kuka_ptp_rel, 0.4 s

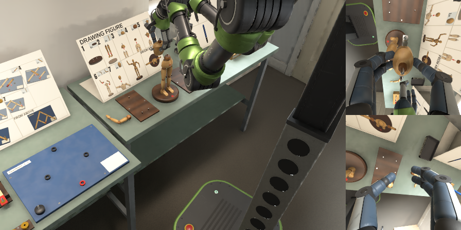R joints 10 17 89 24 -111 70, 576 -301 194, 15 -26 -95, 25 -92 29, 32, tips 0 -25 145, 12 24 146, -12 24 146. L joints -38 25 86 -18 -75 -154, 570 -117 266, 1 0 -100, 98 -19 1, 34, tips 0 26 145, 12 -25 146, -12 -25 147. Torso joints 740. Base. Camera -132 820 990, 39 -60 -70, -81 -59 6

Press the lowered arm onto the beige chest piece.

R: PTP_REL {A1 7.42, A2 1.46, A3 -10.69, A4 -7.88, A5 -0.76, A6 -26.33}
L: PTP_REL {A1 -1.99, A2 -2.03, A3 3.18, A4 -1.08, A5 -1.69, A6 1.35}
L: GRIP(19.1)
